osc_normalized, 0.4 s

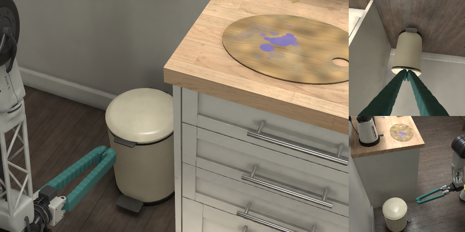R 655 728 408, 67 66 -34, -70 71 0, 0. Camera 510 -252 1564, 24 65 -72, 93 -36 -1

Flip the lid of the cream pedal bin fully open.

[0.058, 0.058, -0.190, 0.000, 0.000, 0.000, 0.99]
